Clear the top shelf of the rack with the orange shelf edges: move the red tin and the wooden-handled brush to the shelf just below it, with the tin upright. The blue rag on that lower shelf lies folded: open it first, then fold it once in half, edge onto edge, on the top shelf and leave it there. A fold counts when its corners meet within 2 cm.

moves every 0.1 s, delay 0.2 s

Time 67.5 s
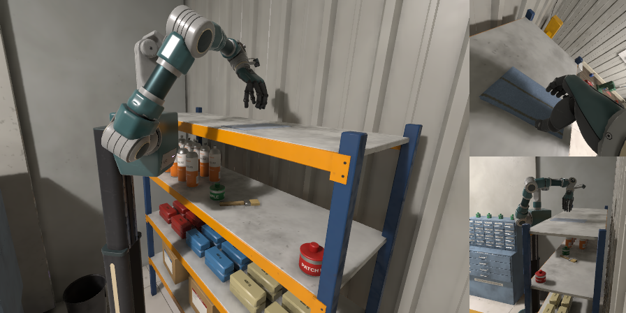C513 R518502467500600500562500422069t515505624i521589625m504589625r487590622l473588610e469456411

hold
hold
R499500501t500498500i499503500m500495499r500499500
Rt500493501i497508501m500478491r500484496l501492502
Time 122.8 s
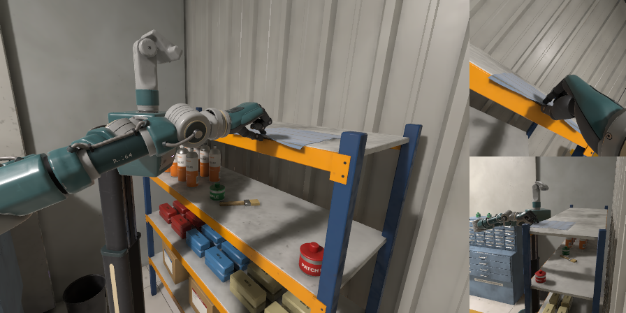C513 R517520396562560550547420537000t515539625i516554626m506543575r490540566l478539559e411536323

Rt502521491i504477490m500500497r500500498l501500498
R500500503t504532483i507465482r500500497
Rt504535481i507463479m500500497l501501497
R499500503i507464480m500500497r500500497
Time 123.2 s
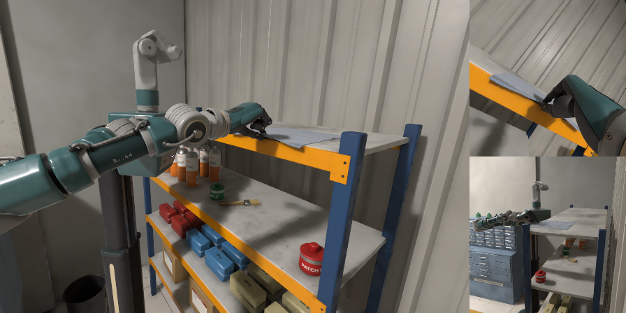C513 R517520396562560550547420537000t515541625i517554626m506543573r490540565l479539558e411536323

Rm500500497r500500497l501500498
Rm500500497l500500498
Rm500500497r500500497l500500498
Rm500500497l500500498
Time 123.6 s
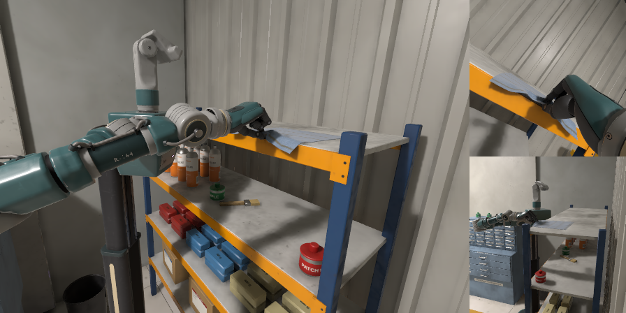C513 R517519397562560550547420537000t513542624i517552626m506543570r490540562l479540556e411536323

Rm500500497r500501497l500501498
Rm500500497l500501498
Rr500501498l500501498
Rm500501498r499501498
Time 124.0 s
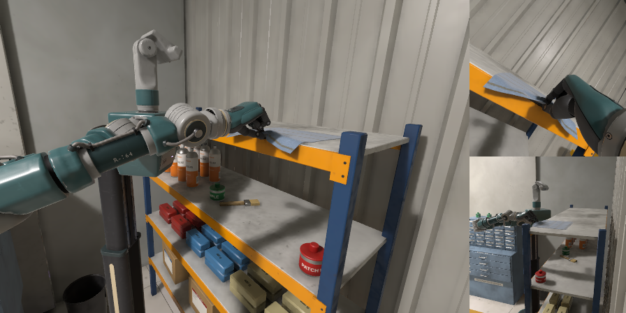C513 R517519396563560550547420537000t513542624i517552626m507543566r490540559l479540553e411536323

R500500502498500502500l500501499
R500498502495500507500r499501499
R500495503491500512500m500501499r500502499
R500492503490500513500
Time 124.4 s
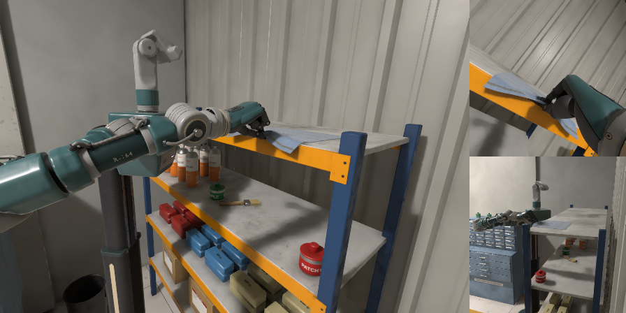C513 R517519396562561549548421538000t513542624i517552626m506544563r490542557l478541551e411535323

R500491504489500513500
R500491503489500513500t511530484
R499491503489500514500t511521490i503487491
R500492503490500514500t510519492i502490493
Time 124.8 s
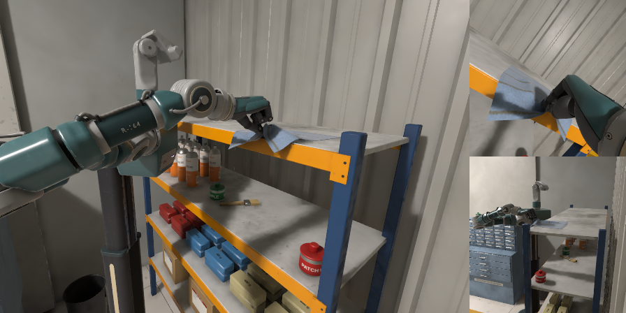C513 R517517396547579538562439549000t508556618i521530616m506546562r490543556l478542551e420524322

R500492503489500513500e516469504
R500493503489500513500t511520490
R499492503489500513500t511521489i503488491
R499493503490500513500
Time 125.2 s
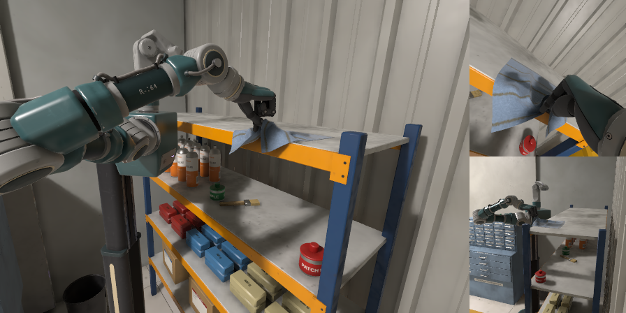C513 R517515396530592524572461557000t507555619i520532617m506547563r490543556l478542551e428510324

R500494503491500511500
R499496502495500506500
hold
hold
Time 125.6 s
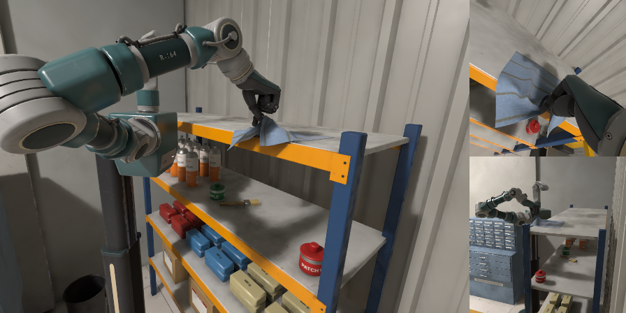C513 R517512396514598511577482561000t507555619i520531616m506547562r490543556l478542551e434500327

hold
hold
R500500503
hold
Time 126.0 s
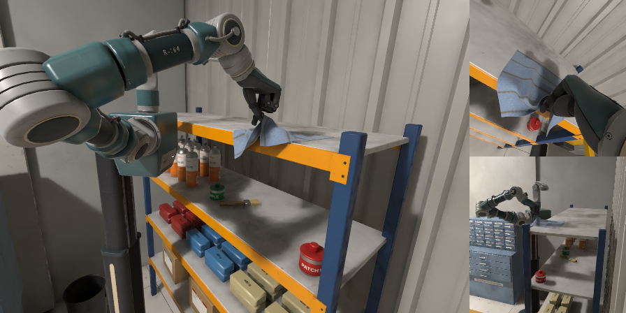C513 R516512396514598511577482561000t507555619i520531616m506547562r490543556l478542551e434500327

hold
hold
hold
hold
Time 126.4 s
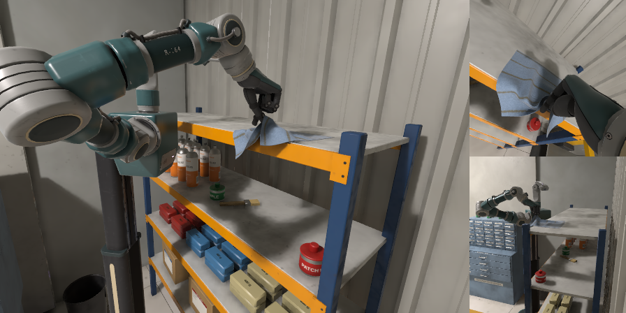C513 R517512396514598511577482561000t507555619i520531616m506547562r490543556l478542551e434500327

hold
hold
hold
hold
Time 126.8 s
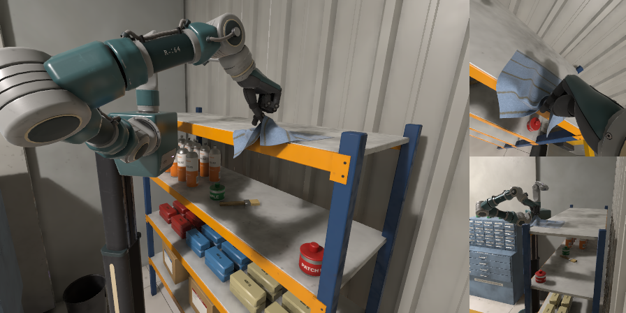C513 R517512396514598511577482561000t507555619i520531616m506547562r490543556l478542551e434500327

hold
hold
hold
hold
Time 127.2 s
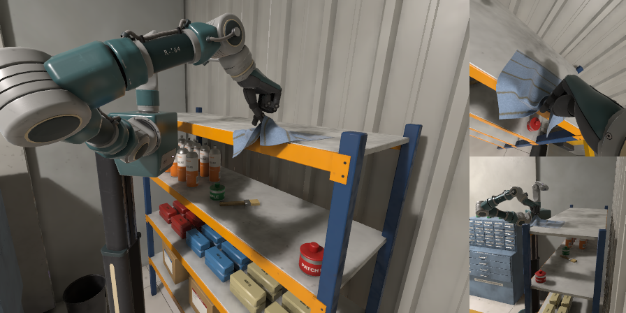C513 R517512396514598511577482561000t507555619i520531616m506547562r490543556l478542551e434500327

hold
Ri502489492
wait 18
Rt511520490i503490493
R499500501t509509496i500500499m500498503r500498502l501499502
Rt507492503i497516507m500496506r500498504l501499503
Rt505482505i496520507m500496510r500498509l501498505
